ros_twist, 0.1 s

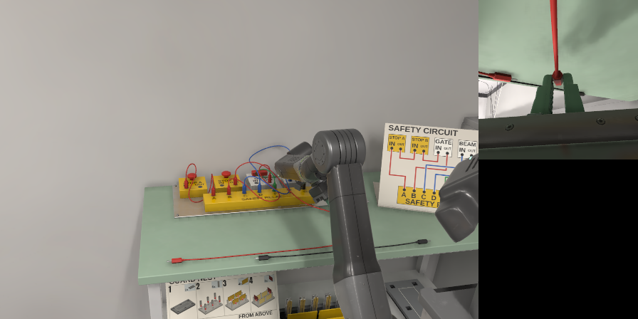R 531 -129 886, -49 -48 -73, 70 -72 1, 13. Base. Camera -498 411 1575, 89 -17 -41, -18 -98 2

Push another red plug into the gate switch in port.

twist: {linear: {x: 0.043, y: 0.103, z: 0.149}, angular: {x: 0.27, y: -0.54, z: -0.20}}
gripper: {position: 0.000}
cmd_vel: {linear: {x: 0.000, y: 0.000}, angular: {z: 0.00}}
